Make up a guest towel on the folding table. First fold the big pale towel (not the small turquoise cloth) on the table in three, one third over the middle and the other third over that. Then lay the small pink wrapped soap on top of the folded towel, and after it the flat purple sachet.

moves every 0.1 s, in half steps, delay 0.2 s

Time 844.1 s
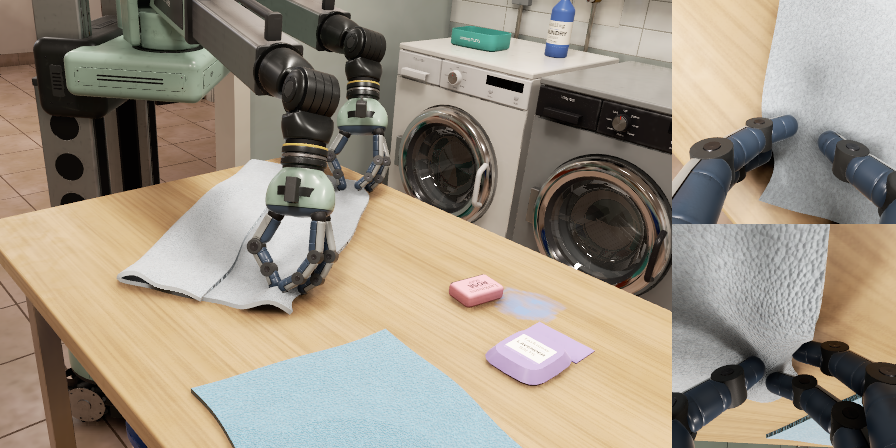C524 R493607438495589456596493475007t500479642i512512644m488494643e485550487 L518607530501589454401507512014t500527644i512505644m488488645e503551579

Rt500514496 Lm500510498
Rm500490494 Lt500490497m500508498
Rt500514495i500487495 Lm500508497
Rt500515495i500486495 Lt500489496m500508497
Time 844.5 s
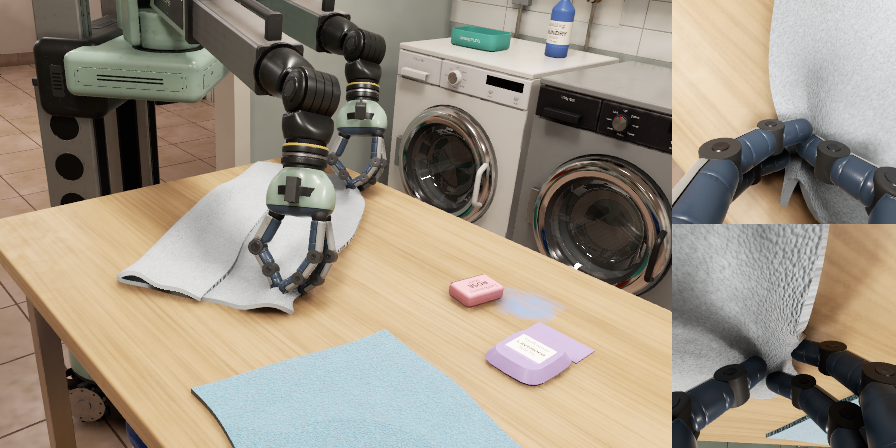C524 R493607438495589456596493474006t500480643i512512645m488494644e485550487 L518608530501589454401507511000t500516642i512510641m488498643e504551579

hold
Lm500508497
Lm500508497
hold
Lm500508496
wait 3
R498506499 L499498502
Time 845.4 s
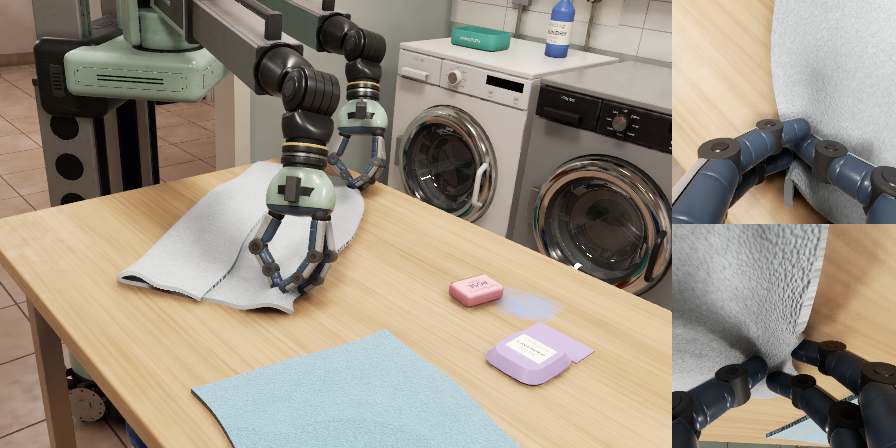C524 R493607438495589456596493474006t500480643i512512645m488494644e485550487 L518608530501589454401507511000t500515642i512510642m488499643e504551579

R498498499 L498490501
R496484499 L497474503t500490496
R494468498 L497458503t500493498i500504498m500504499
R494456498i500488495 L498448508t500499500i500500501m500498502
R494450498t500512496i500492497m500491495 L498446508t500500501i500499501m500496503
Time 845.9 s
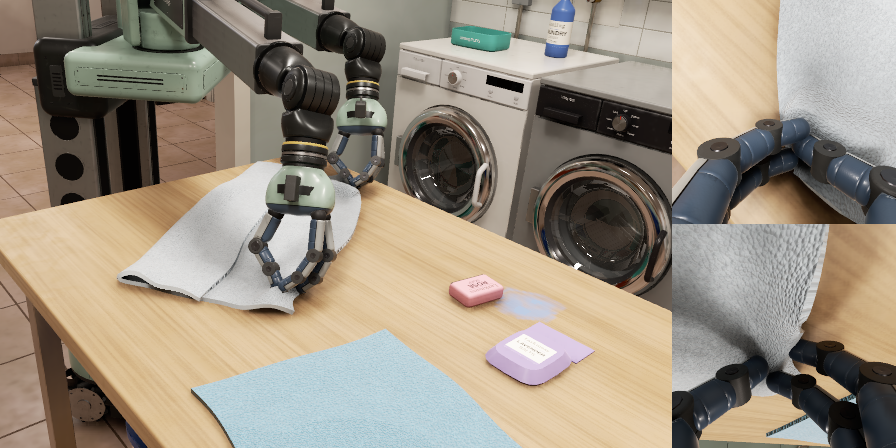C524 R493606438495590456596493474003t500481643i512508644m488495644e484548487 L517606530501589454401507512000t500514642i512509642m488504640e503548579

R496460501t500504499i500498500m500498499 L498458506t500497499i500501499m500498501
R498476501t500500501i500500501m500502501 Lt500501503i500492504m500496505
Lm500497504
Rt500501500i500499500 Lt500500502i500490503m500495503
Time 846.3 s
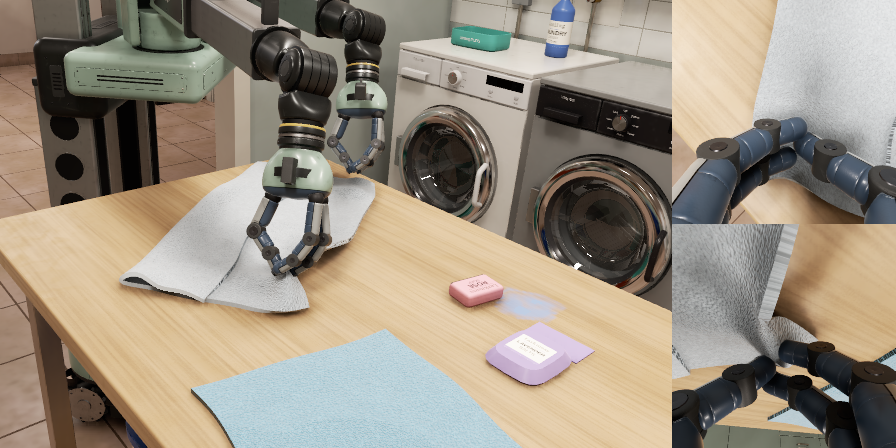C524 R492600437495590456596493475000t500485642i512504644m488492643e484543487 L517598531501589454401507511000t500515643i512507643m488502643e503542580

Lt500496501
Rt500502499 Lt500495500
Lt500495500
Lt500504500i500487500m500487500
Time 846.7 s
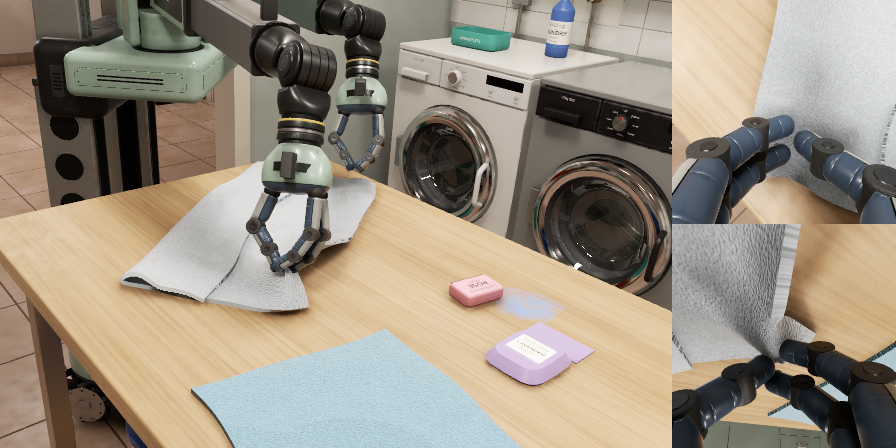C524 R492599437495590456596493475000t500485643i512505644m488493643e484543487 L517598531501589454401507511000t500514646i512498646m488497647e503542580

L501500502t500518500i500477500m500477500
L504500501500498500500t500528500i500468500m500468500
L504502501i500474500m500475500
L506502500
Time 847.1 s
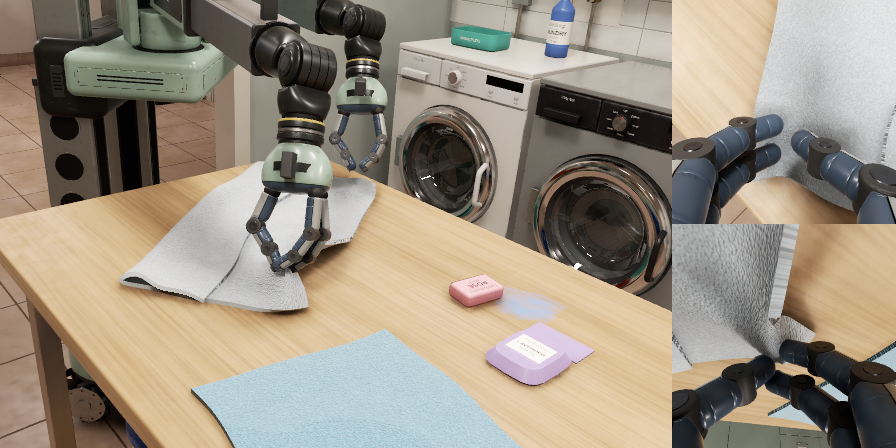C524 R492599437495590456596493475000t500485643i512505644m488493643e484543487 L517598531501589454401507511022t500522646i512482647m488482647e503542580

L506502500498498499500
L506502500498496499500
L506504500
hold
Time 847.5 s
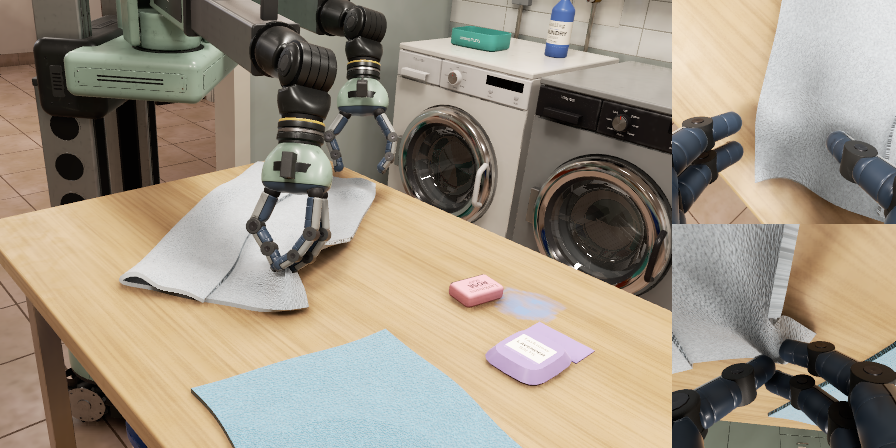C524 R492599437495590456596493475000t500485643i512505644m488493643e484543487 L518598530501589454401507510060t500539646i512462647m488462647e503543580

L506504500498498501500
L506502500498496501500
L506502500
L506502500
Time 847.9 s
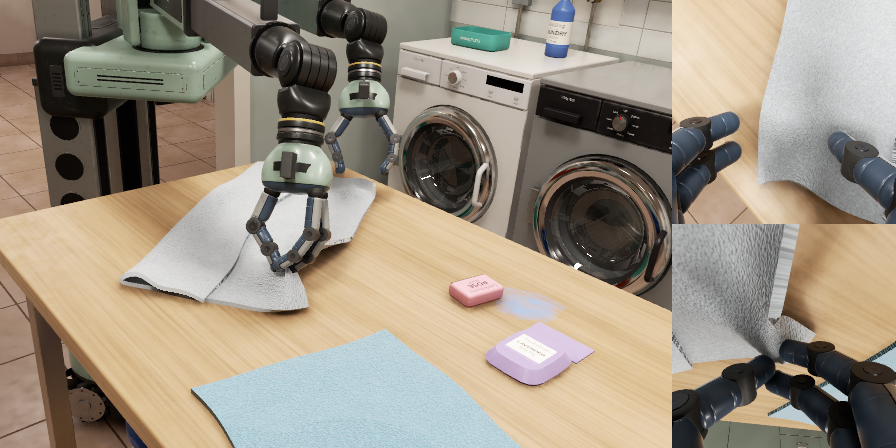C524 R492599437495590456596493475000t500485643i512505644m488493643e484543487 L519599530502588453401507509061t500539646i512461647m488462647e504544580

L504502499500498500500
L504502501
L502500501
hold
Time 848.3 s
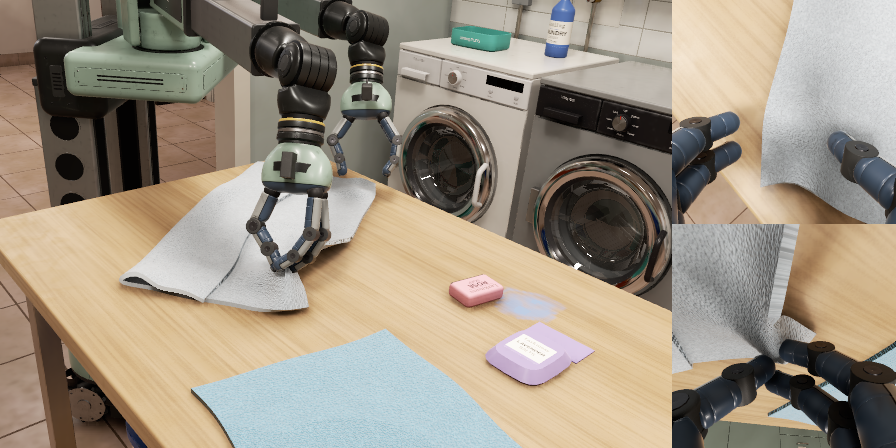C524 R492599437495590456596493475000t500485643i512505644m488493643e484543487 L520600530503588453400507507061t500539646i512461647m488462647e504544580

hold
L499510502
L499522502498498499500
L499534502
L499536502
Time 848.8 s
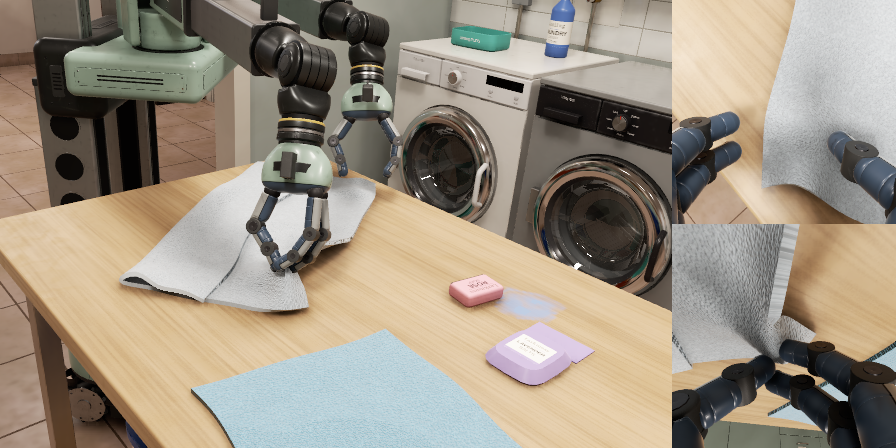C524 R492599437495590456596493475000t500485643i512505644m488493643e484543487 L520601530503588453400507507061t500539646i512461647m488462647e504546580

L499530502
L499522502
L501514502
hold
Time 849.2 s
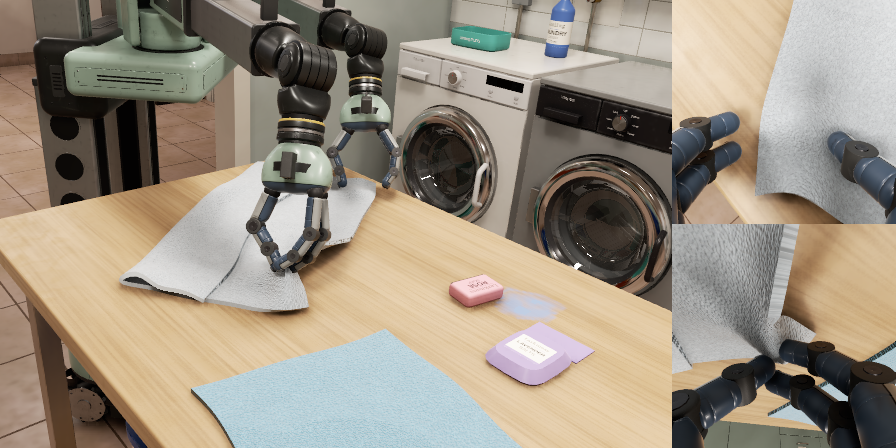C524 R492599437495590456596493475000t500485643i512505644m488493643e484543487 L520606530503588452400507506061t500539646i512461647m488462647e504550580

L501504502
hold
L501504502501500498500
hold
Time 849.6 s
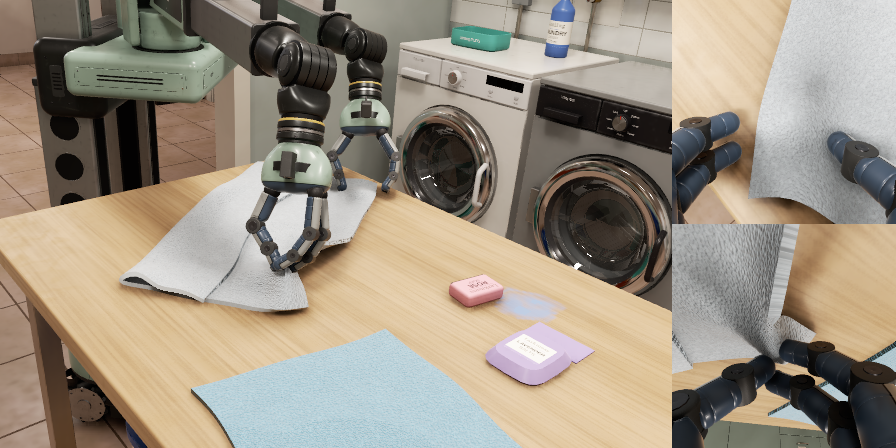C524 R492599437495590456596493475000t500485643i512505644m488493643e484543487 L520607530503588452400507506061t500539645i512461647m488462647e504551580

hold
Lt500495500i500505500m500505500
hold
Li500505500m500505500
L502502501t500495500i500505500m500505500
Lt500495500i500505500m500505500
Lt500495500i500505500m500505500
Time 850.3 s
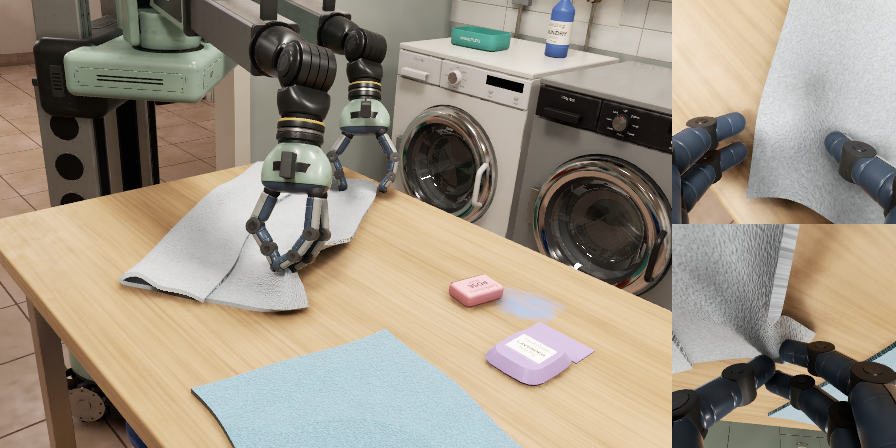C524 R492599437495590456596493475000t500485643i512505644m488493643e484543487 L519607530503588452400506506053t500537645i512467647m488467647e504551580

Lt500495500i500505500m500505500
Lt500495500i500505500m500505500
L502504501t500495500i500505500m500505500
L502506501t500501500i500505500m500505500
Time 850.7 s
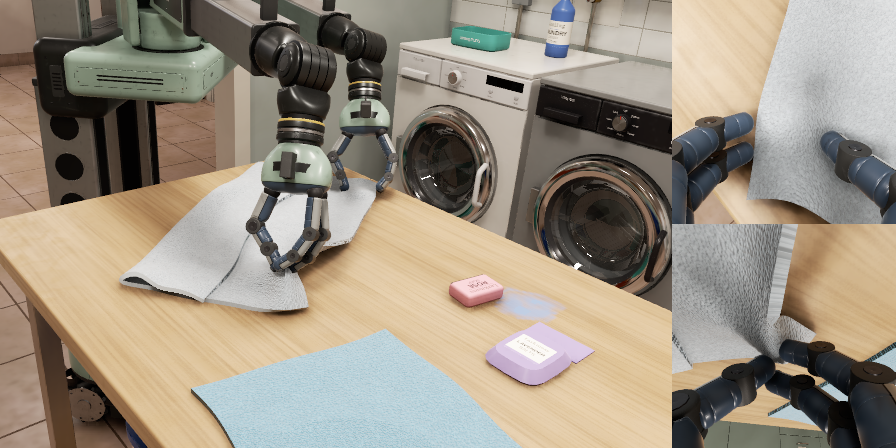C524 R492599437495590456596493475000t500485643i512505644m488493643e484543487 L520607530503588452400507506044t500533645i512473647m488472647e504551580

Lt500501500i500505500m500506500
Li500505500
Li500505500m500506500
Li500505500
Li500505500m500506499
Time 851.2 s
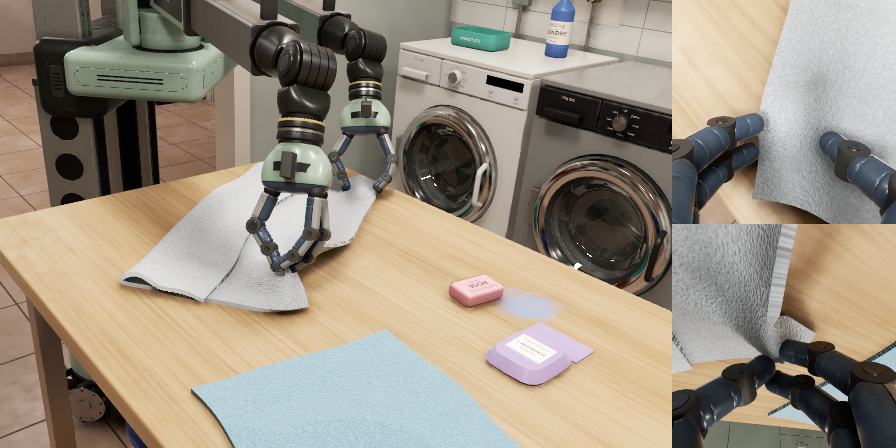C524 R492599437495590456596493475000t500485643i512505644m488493643e484543487 L520607530504588452400507506039t500534645i512480647m488475647e504551580

Li500505500m500507499
Li500505500
Li500505500m500506500
Li500505500
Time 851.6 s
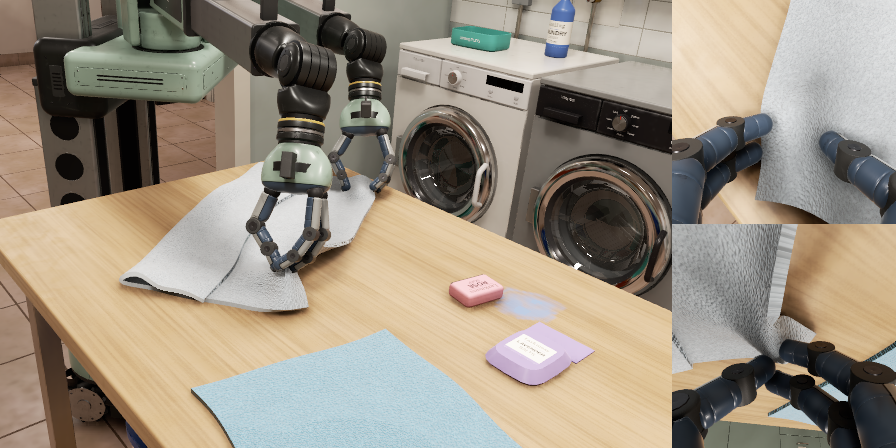C524 R492599437495590456596493475000t500485643i512505644m488493643e484543487 L520607530504588452400508506035t500534645i512485647m488478647e504551580

Li500505500m500506500
Li500505500
Li500505500m500507499
Li500505500
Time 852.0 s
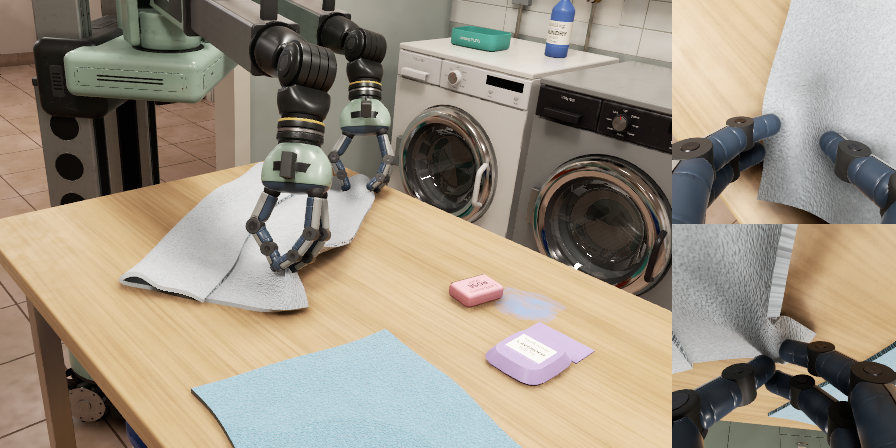C524 R492599437495590456596493475000t500485643i512505644m488493643e484543487 L520607530504588452400508506032t500534645i512491647m488480647e504551580

Li500505500m500507499
Li500506500
Lm500506500
Lm500506499
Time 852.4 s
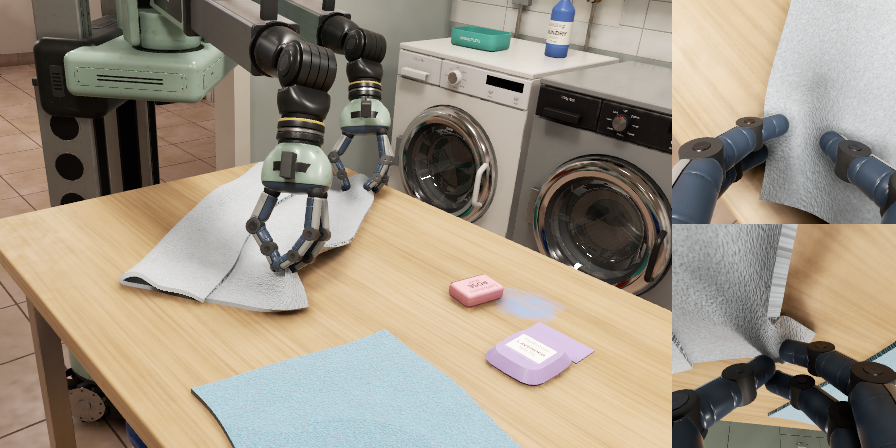C524 R492599437495590456596493475000t500485643i512505644m488493643e484543487 L520607530504588452400508506028t500534645i512497647m488482647e504551580

Lm500507499
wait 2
Lm500506500
hold
Lm500507499
Lm500507499
Lm500508499
hold
Lm500508499
Lm500508499
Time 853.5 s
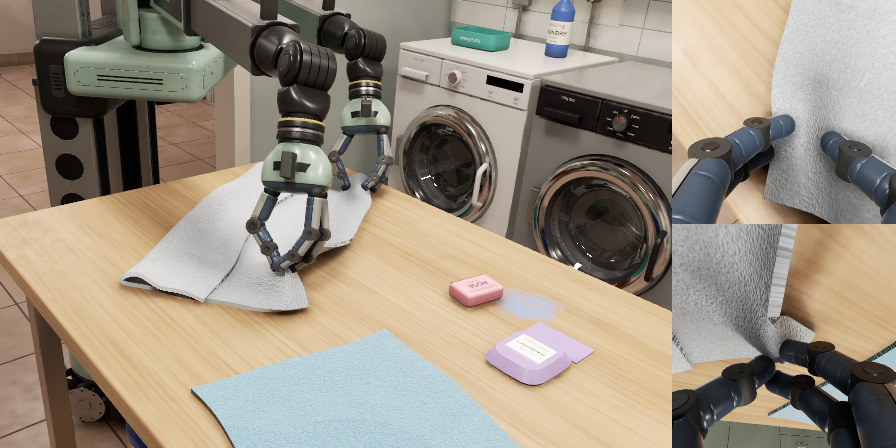C524 R492599437495590456596493475000t500485643i512505644m488493643e484543487 L520607530505588452401508506024t500534646i512500647m488488648e504550580

Lm500509499
hold
Lm500509498
L496508501m500510498
hold
Lm500509498
Lt500496499i500503498m500506497
Lt500488497i500509495m500512494
